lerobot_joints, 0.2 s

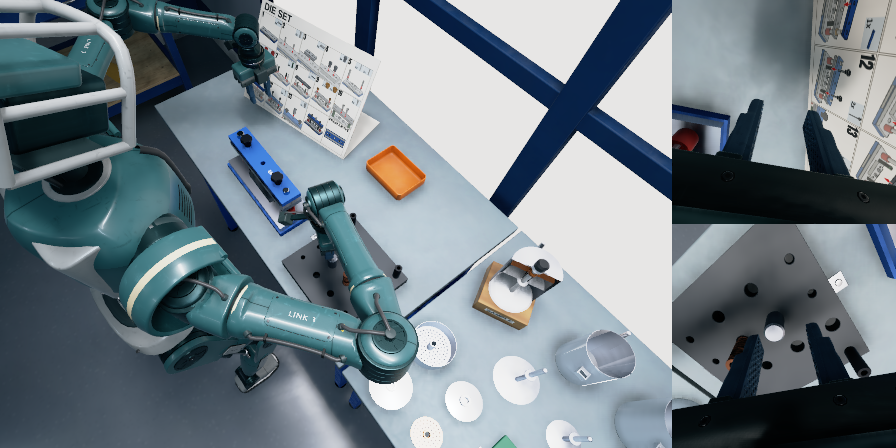R joints 93 63 -103 132 -96 81 -81, 335 -227 963, 1 1 -100, 50 86 1, 42. L joints 98 45 -109 86 97 -77 -57, 520 264 968, 0 0 -100, 99 -11 0, 40. Torso joints 439. Base. Camera 74 -529 1808, 33 34 -88, 73 -68 1
{"right_j1.pos": 92.7, "right_j2.pos": 63.2, "right_j3.pos": -102.6, "right_j4.pos": 131.6, "right_j5.pos": -96.0, "right_j6.pos": 81.0, "right_j7.pos": -81.2, "right_grip.pos": 38, "left_j1.pos": 98.3, "left_j2.pos": 45.0, "left_j3.pos": -109.3, "left_j4.pos": 86.2, "left_j5.pos": 96.7, "left_j6.pos": -77.0, "left_j7.pos": -57.0, "left_grip.pos": 36, "t1.pos": 438.8, "forward.pos": 0.0, "left.pos": 0.0, "turn_left.pos": 0.0}

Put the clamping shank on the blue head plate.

{"right_j1.pos": 91.7, "right_j2.pos": 66.5, "right_j3.pos": -103.5, "right_j4.pos": 131.5, "right_j5.pos": -97.5, "right_j6.pos": 80.0, "right_j7.pos": -91.8, "right_grip.pos": 38, "left_j1.pos": 98.3, "left_j2.pos": 45.0, "left_j3.pos": -109.3, "left_j4.pos": 86.2, "left_j5.pos": 96.7, "left_j6.pos": -77.0, "left_j7.pos": -57.0, "left_grip.pos": 36, "t1.pos": 438.9, "forward.pos": 0.0, "left.pos": 0.2, "turn_left.pos": 0.0}
